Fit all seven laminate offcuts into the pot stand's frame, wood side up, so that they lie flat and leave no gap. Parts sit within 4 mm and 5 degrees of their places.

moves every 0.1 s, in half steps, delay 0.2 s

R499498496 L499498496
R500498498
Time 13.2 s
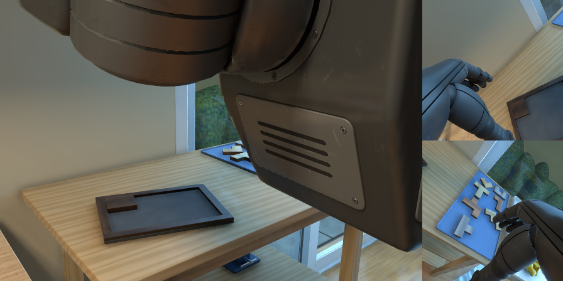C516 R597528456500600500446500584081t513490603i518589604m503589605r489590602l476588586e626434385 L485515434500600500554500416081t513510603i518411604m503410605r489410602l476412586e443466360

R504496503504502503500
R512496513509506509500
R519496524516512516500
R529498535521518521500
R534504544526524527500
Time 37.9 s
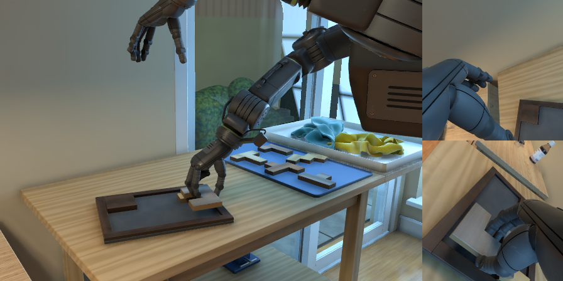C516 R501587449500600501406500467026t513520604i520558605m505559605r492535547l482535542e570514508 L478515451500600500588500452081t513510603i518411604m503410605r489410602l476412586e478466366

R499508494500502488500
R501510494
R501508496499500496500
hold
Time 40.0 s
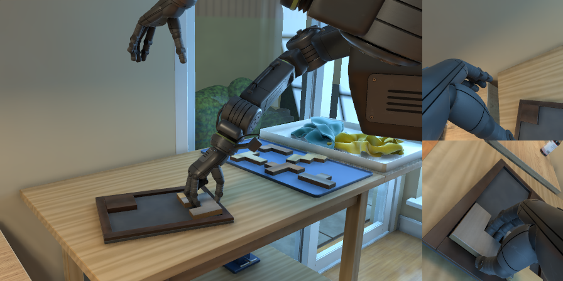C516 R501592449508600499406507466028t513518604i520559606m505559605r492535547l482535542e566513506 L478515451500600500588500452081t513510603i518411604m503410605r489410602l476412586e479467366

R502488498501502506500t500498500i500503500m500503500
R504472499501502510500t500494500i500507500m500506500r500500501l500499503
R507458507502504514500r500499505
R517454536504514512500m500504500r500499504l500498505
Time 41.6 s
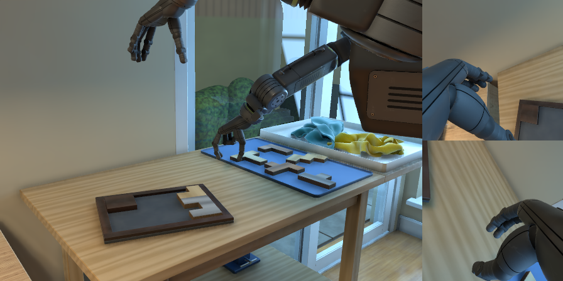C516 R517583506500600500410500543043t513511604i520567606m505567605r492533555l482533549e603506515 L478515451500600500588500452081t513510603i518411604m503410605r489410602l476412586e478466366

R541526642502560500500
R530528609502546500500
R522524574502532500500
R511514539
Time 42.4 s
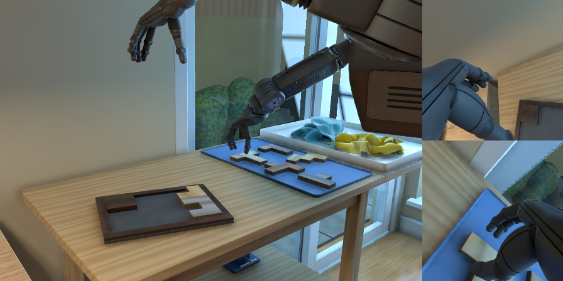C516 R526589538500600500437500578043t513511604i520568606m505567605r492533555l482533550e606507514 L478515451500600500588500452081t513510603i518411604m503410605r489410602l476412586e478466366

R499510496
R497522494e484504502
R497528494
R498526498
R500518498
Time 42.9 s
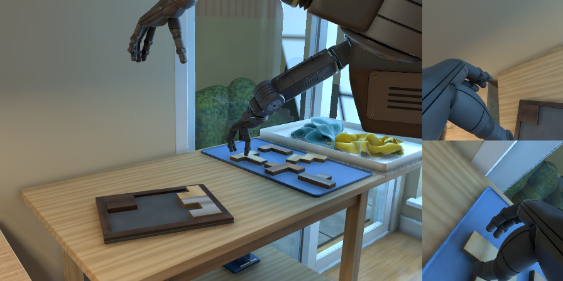C516 R525591537500600500437500578043t513511604i520568606m505567605r492533555l482533550e605508514 L478515451500600500588500452081t513510603i518411604m503410605r489410602l476412586e478466366

hold
hold
hold
hold
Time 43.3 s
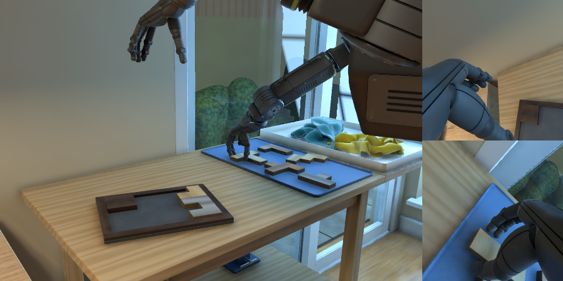C516 R525594537500600500437500578043t513511604i520568606m505567605r492533555l482533550e603509514 L478515451500600500588500452081t513510603i518411604m503410605r489410602l476412586e479467366

R500502498t500506500i500494500m500494500
R500506498t500511500i500488500m500489500
Rt500504500i499498500m500498500
Rt500511498i499495499m500495499r500501498l500500499
Rt501518495i499493498m500492497r500500497l500500498
Rt501521494i499489497m500489496l501500498
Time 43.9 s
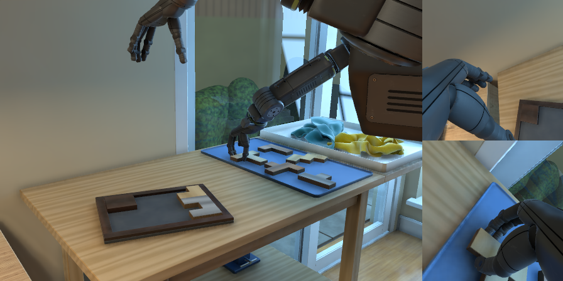C516 R525595538500600500437500578029t513518605i520560606m505560606r492533555l482533550e603509514 L478515451500600500588500452081t513510603i518411604m503410605r489410602l476412586e479467366

R502494498r500500498l501500498
R501488496i499489498m499489497r500500498l501501498
R499470494m499490497r500500498l500500498
R494454489500502500500t502520494r500500498l500500498
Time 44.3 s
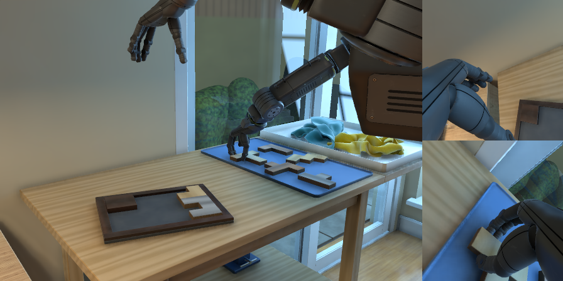C516 R525595538500600500437500578026t513521604i520560605m506560605r492534552l482533547e603509514 L478515451500600500588500452081t513510603i518411604m503410605r489410602l476412586e479467366

R479442466500506500500
R457442437500508500500r500500498l500500498
R437452405500512500500
R422466383500514500500e419512498
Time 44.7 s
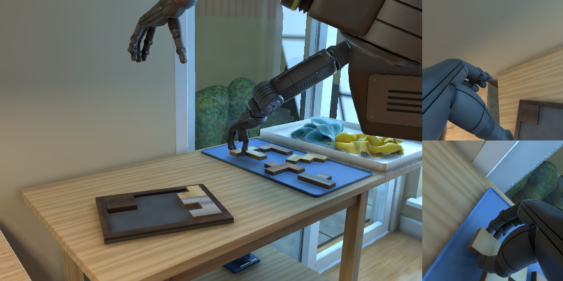C516 R523588535500600500439500579026t513521604i520559605m505559605r492534550l482533545e604507515 L478515451500600500588500452081t513510603i518411604m503410605r489410602l476412586e479467366

R412480368500516500500i499490497r500501499l500501499
R407490363500516500500
R403494363500516500500e367530473
R403496363500518500500e354514461
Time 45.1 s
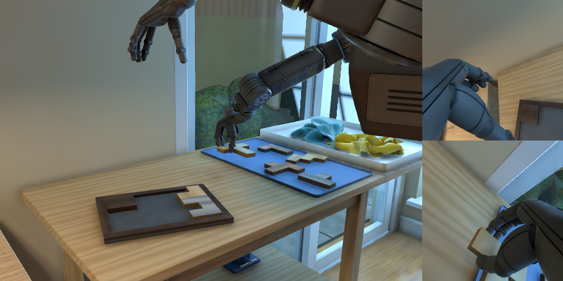C516 R511583517500600500445500584026t513521604i520559605m505559605r492534548l482534543e590510514 L478515451500600500588500452081t513510603i518411604m503410605r489410602l476412586e479467366

R401496364500516500500r499501499l500501499e338490449
R403496361500516500500e330466433
R403498361500516500500e325452414
R406498365502518500500e331448393
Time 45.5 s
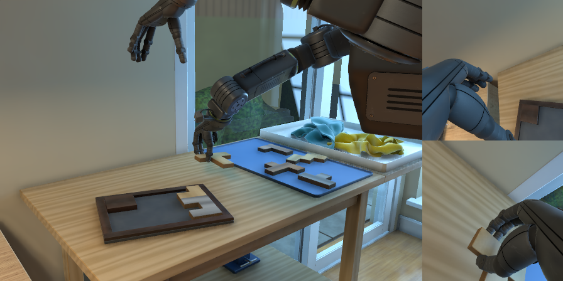C516 R497583498500600500452501588026t513521604i520559605m505559605r492535548l482535543e572511509 L478515451500600500588500452081t513510603i518411604m503410605r489410602l476412586e478466366

R408506369502518500500e347456377
R416514380502516502500e368470368
R435518404500512502500
R455516433
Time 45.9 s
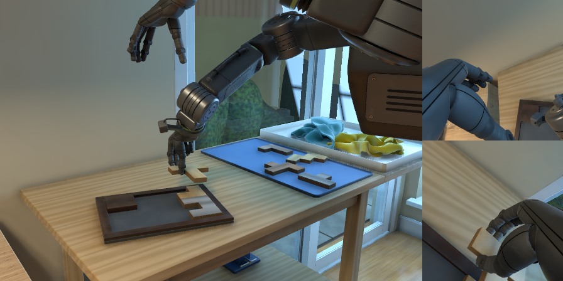C516 R482584477501600500461500592026t513521604i520559605m505559605r491535547l482535542e545504494 L478515451500600500588500452081t513510603i518411604m503410605r489410602l476412586e479466366

R477512463
hold
R499500494500500500500
hold
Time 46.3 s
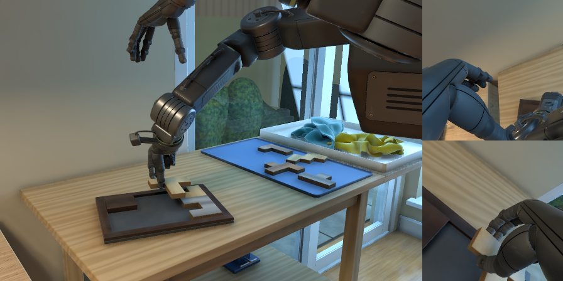C516 R473587464500600500466500594026t513521604i520559605m505559605r491535547l482535542e534504480 L478515450500600500588500452081t513510603i518411604m503410605r489410602l476412586e478466366

R502498500
hold
R502500500502500500500
R500502498510502497500
R499504496515502494500e481506466
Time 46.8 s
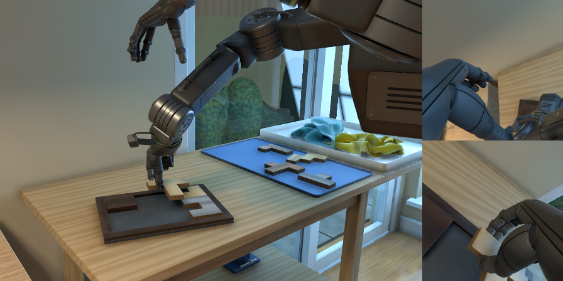C516 R472587464500600500466500594026t513521604i520559605m505559605r491535547l482535542e533504479 L478515451500600500588500452081t513510603i518411604m503410605r489410602l476412586e478466366

R499508496515502494500
R499508496
R502510498
R502512500
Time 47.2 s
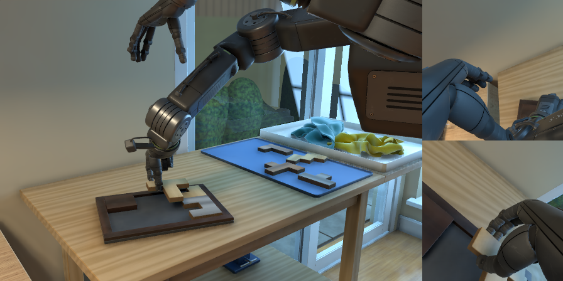C516 R472588464503600506467495594026t513521604i520559605m505559605r491535547l482535542e531505476 L478515451500600500588500452081t513510603i518411604m503410605r489410602l476412586e478466366

R502514500
R502514500500498500500
R504510499t503520494r500501500
R504506499
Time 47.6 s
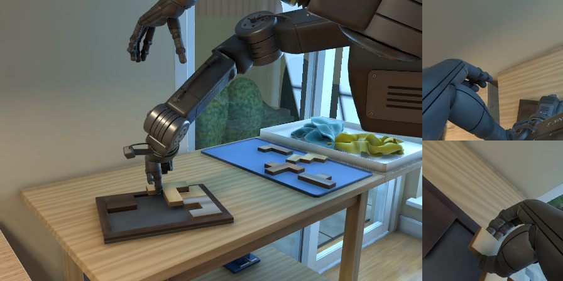C516 R472590464504600508467494594026t513521604i520559605m505559605r491535547l482535542e531507474 L478515451500600500588500452081t513510603i518411604m503410605r489410602l476412586e478466366

hold
R504500499
hold
hold
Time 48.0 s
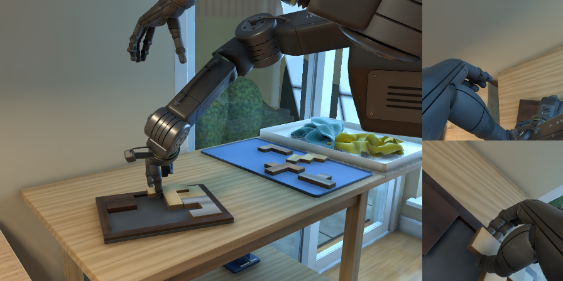C516 R472592464504600508466494594026t513520604i520559605m505559605r491536547l482535542e531508474 L478515451500600500588500452081t513510603i518411604m503410605r489410602l476412586e478466366

hold
R504500497t501510498i499495499m500495499
R503502496502498500500t501500500i500499500m500499500
Rt500499500i500501500m500501500
R504498497500498500500t500499500i500502500m500502500
R502488500494500503500t500499500i500502500m500502500
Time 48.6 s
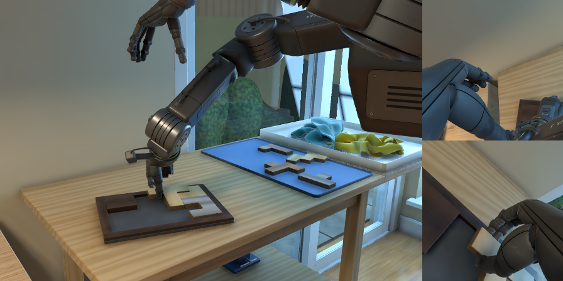C516 R472592463504600508466493594028t513519604i520560605m505560605r491536547l482535542e531508474 L478515451500600500588500452081t513510603i518411604m503410605r489410602l476412586e478466366

R502476502489500506500t500498500i500503500m500503500
R503462504487502506500t500493500i500506500m500506500r500500501l500499503
R503456504487502506500i500505500r500498505l500499502
R502464502r500499504l501498505
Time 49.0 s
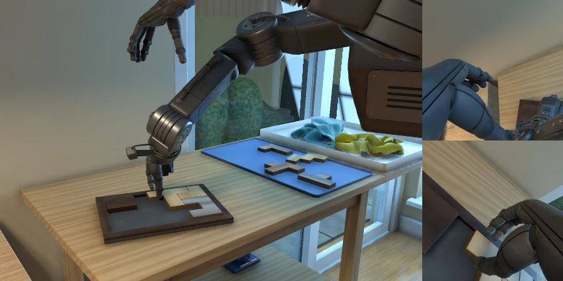C516 R472590463502600505466496594033t513517604i520563605m505563605r491536547l482535542e531507476 L478515451500600500588500452081t513510603i518411604m503410605r489410602l476412586e478466366

Rt499498500l500499502
Rr500498503l501498503
Rr500498503l501499502
Rl501499502
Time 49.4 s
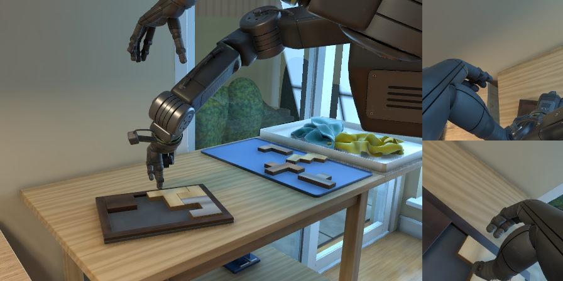C516 R472585463500600500466500594043t513511604i520567605m505567605r491534552l482533547e533503480 L478515451500600500588500452081t513510603i518411604m503410605r489410602l476412586e478466366

hold
Rr500501501l500500501
R502496500
R504492499r500501501e498492500
R506490501l500501501
R511490507500504500500
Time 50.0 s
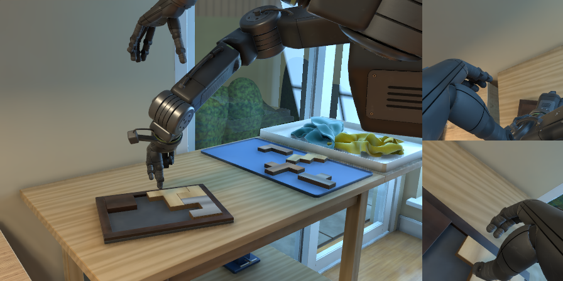C516 R472585464500600500466500594043t512511604i520567605m505567605r492534555l482532549e533503480 L478515451500600500588500452081t513510603i518411604m503410605r489410602l476412586e478466366

R528492527500512500500e508476515
R549494552500520500500e516464526
R573496583500530500500e526450541
R592496603500538500500
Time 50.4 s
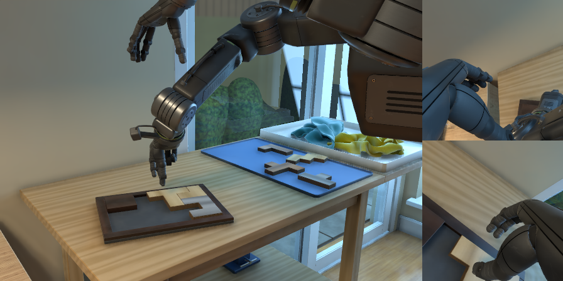C516 R475584466500600500469500595043t512511604i520567605m505567605r492534555l482533550e534501481 L478515451500600500588500452081t513510603i518411604m503410605r489410602l476412586e479467366

R606498615500544500500e559468569
R613500620500546498500
R615502620500546498500
R613502622500546498500e582492570
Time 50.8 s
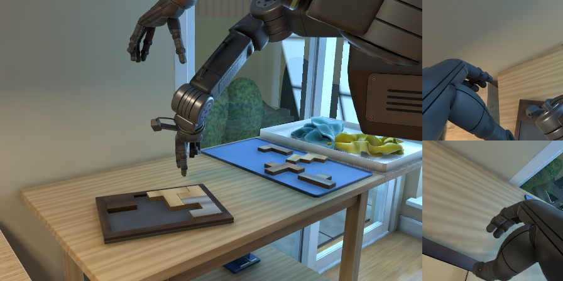C516 R491584484499600500492500600043t512511604i520567605m505567605r492534555l482533550e543493493 L478515451500600500588500452081t513510603i518411604m503410605r489410602l476412586e479467366

R613500620500546498500
R613498620500546500500
R615498620502546500500e594492554
R615496620502546500500
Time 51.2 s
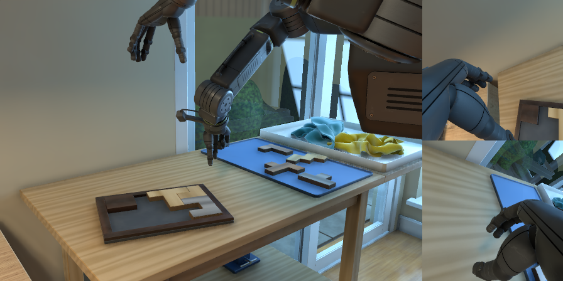C516 R506584501500600500514500599043t512511604i520567605m505567605r492534555l482533550e553492502 L478515451500600500588500452081t513510603i518411604m503410605r489410602l476412586e478466366

R615496622502546498500
R613498622500546498500
R611502623500546498500
R609504621500546500500
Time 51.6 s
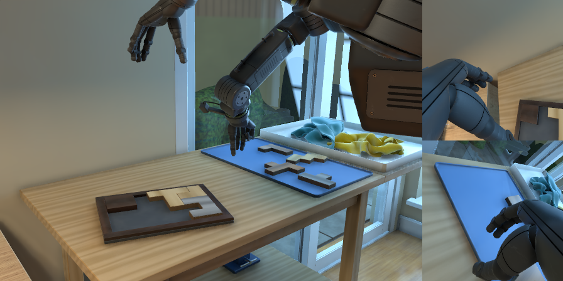C516 R524584521500600500539500592043t512511604i520567605m505567605r492534555l482533550e569491510 L478515451500600500588500452081t513510603i518411604m503410605r489410602l476412586e478466366

R610504619502546500500
R610506617502544500500e562512510 Le502502502
R608514613502544500500
R599524606502540500500e535534504 Le503502504
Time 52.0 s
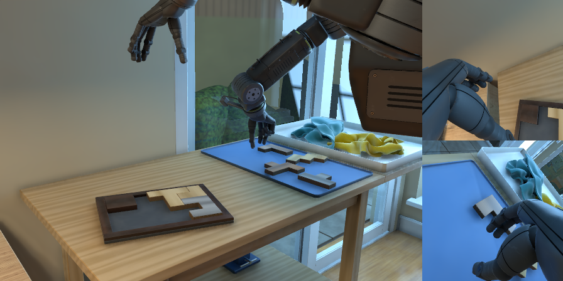C516 R541584541500600499561501579043t512511604i520567605m505567605r492534555l482533550e584493515 L478515451500600500588500452081t513510603i518411604m503410605r489410602l476412586e478466366

R577524583502532500500
R554520557502522500500
R530510530
hold
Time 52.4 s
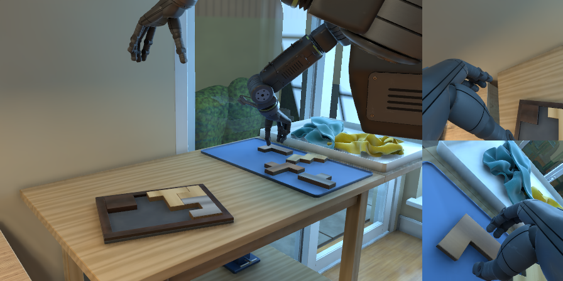C516 R556588557500600499576501565043t512511604i520567605m505567605r492534555l482533550e592496515 L478515451500600500588500452081t513510603i518411604m503410605r489410602l476412586e479466366

hold
hold
hold
R498508498
R498518498
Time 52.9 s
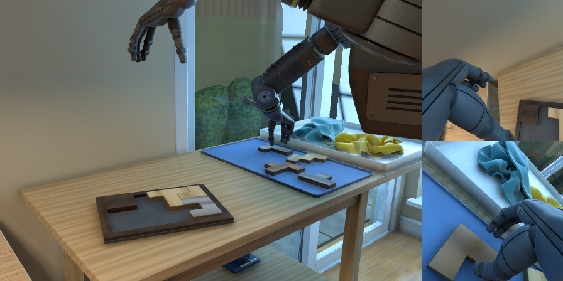C516 R559589560500600500578500562043t512511604i520567605m505567605r492534555l482533550e592498515 L478515451500600500588500452081t513510603i518411604m503410605r489410602l476412586e479466366

R497524496e486526498
R499524496
R501516496
R502508498500500500500
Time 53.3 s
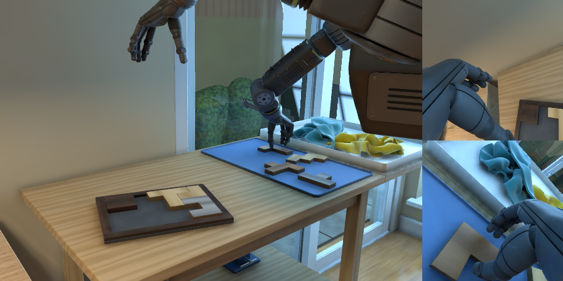C516 R558592560500600500578500562043t512511604i520567605m505567605r492534555l482533550e591500515 L478515451500600500588500452081t513510603i518411604m503410605r489410602l476412586e479466366

hold
hold
hold
hold
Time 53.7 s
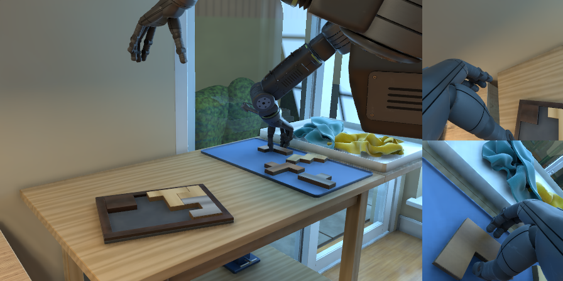C516 R558594560500600500578500562043t512511604i520567605m505567605r492534555l482533550e590502515 L478515451500600500588500452081t513510603i518411604m503410605r489410602l476412586e479466366

hold
hold
R501496496
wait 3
R502500498t500503500i500497500m500497500
R502502498t500509500i500492500m500491500
Rt500507500i500494500m500493500
Rt501506499i500498500m500497499r500500499l500500499
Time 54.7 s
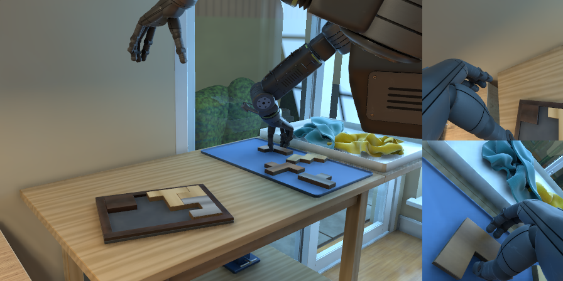C516 R558594560500600500578500562041t512512604i520565605m505566605r492534555l482533550e590502515 L478515451500600500588500452081t513510603i518411604m503410605r489410602l476412586e479466366

Rt500501500i500499500m500498500r500499500l500499500
Rt500499500i500495500m500495500
R500492498i500495500m500495500r500500501
R500486498i500495500m500501500
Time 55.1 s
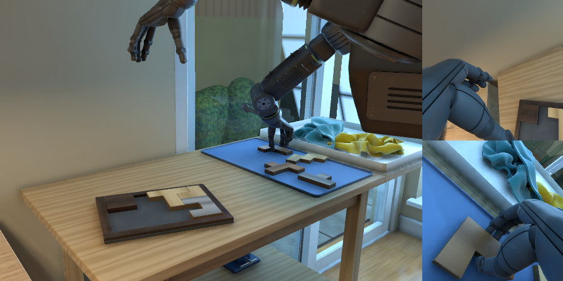C516 R558595560500600500578500562030t513518604i520561605m505560605r492533555l482533550e590502515 L478515451500600500588500452081t513510603i518411604m503410605r489410602l476412586e479466366

R499470496500498500500t501509499i500500499m500499499r500501499l500501499
R496454488500494500500t501516497i499498499m500495498r500500498l501501498
R483442460500476500500t502520495i499495498m500491497r500500497
R464438426500456500500t501517496i499492498l501500498
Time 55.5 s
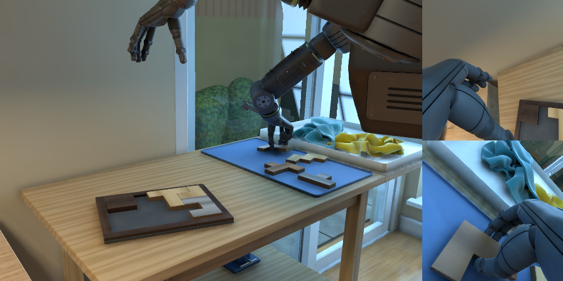C516 R558592560500600500578500563028t513518604i520558605m505559605r492534555l482533550e591501515 L478515451500600500588500452081t513510603i518411604m503410605r489410602l476412586e479466366

R443442390500434500500i499491498m499490497r500500498l500500498
R430450366500416500500r500500498l500500498
R422464351500406500500r500500498l500500498e510480501 Le500502502
R421478343500402500500
